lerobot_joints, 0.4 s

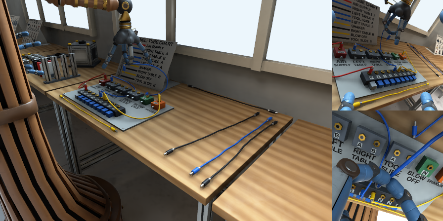R joints -93 58 112 107 -53 -81 85, 484 4 183, 0 0 -100, -32 -95 0, 0, tips 0 -8 166, 121 0 175, 0 10 165, -127 0 172. L joints 13 -56 33 98 126 -90 33, 123 298 244, 84 -55 2, -19 -26 95, 195, tips 0 110 179, 110 0 179, 0 -109 179, -109 0 179. Torso joints 622. Camera -220 -1006 505, 63 64 -44, 72 -70 0
{"right_j1.pos": -92.8, "right_j2.pos": 58.4, "right_j3.pos": 112.0, "right_j4.pos": 107.2, "right_j5.pos": -53.1, "right_j6.pos": -81.5, "right_j7.pos": 85.3, "right_grip.pos": 0, "right_thumb_x.pos": 0.0, "right_thumb_y.pos": -8.3, "right_thumb_z.pos": 165.6, "right_index_x.pos": 121.3, "right_index_y.pos": -0.2, "right_index_z.pos": 174.6, "right_middle_x.pos": 0.4, "right_middle_y.pos": 9.9, "right_middle_z.pos": 165.5, "right_ring_x.pos": -127.2, "right_ring_y.pos": 0.2, "right_ring_z.pos": 172.2, "left_j1.pos": 13.1, "left_j2.pos": -55.8, "left_j3.pos": 32.9, "left_j4.pos": 98.0, "left_j5.pos": 125.8, "left_j6.pos": -89.7, "left_j7.pos": 33.5, "left_grip.pos": 100, "left_thumb_x.pos": 0.0, "left_thumb_y.pos": 109.8, "left_thumb_z.pos": 178.6, "left_index_x.pos": 110.1, "left_index_y.pos": 0.0, "left_index_z.pos": 178.6, "left_middle_x.pos": 0.0, "left_middle_y.pos": -109.4, "left_middle_z.pos": 179.4, "left_ring_x.pos": -109.3, "left_ring_y.pos": 0.0, "left_ring_z.pos": 179.3, "t1.pos": 622.1}

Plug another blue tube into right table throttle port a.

{"right_j1.pos": -92.3, "right_j2.pos": 58.8, "right_j3.pos": 111.4, "right_j4.pos": 100.5, "right_j5.pos": -54.6, "right_j6.pos": -77.9, "right_j7.pos": 91.5, "right_grip.pos": 0, "right_thumb_x.pos": 0.0, "right_thumb_y.pos": -1.7, "right_thumb_z.pos": 160.4, "right_index_x.pos": 121.5, "right_index_y.pos": -0.2, "right_index_z.pos": 173.8, "right_middle_x.pos": -0.2, "right_middle_y.pos": 1.0, "right_middle_z.pos": 159.1, "right_ring_x.pos": -131.8, "right_ring_y.pos": 0.2, "right_ring_z.pos": 168.9, "left_j1.pos": 13.1, "left_j2.pos": -55.8, "left_j3.pos": 32.9, "left_j4.pos": 98.0, "left_j5.pos": 125.8, "left_j6.pos": -89.7, "left_j7.pos": 33.5, "left_grip.pos": 100, "left_thumb_x.pos": 0.0, "left_thumb_y.pos": 110.3, "left_thumb_z.pos": 178.7, "left_index_x.pos": 110.2, "left_index_y.pos": 0.0, "left_index_z.pos": 178.5, "left_middle_x.pos": 0.0, "left_middle_y.pos": -109.8, "left_middle_z.pos": 179.2, "left_ring_x.pos": -109.9, "left_ring_y.pos": 0.0, "left_ring_z.pos": 179.5, "t1.pos": 622.1}
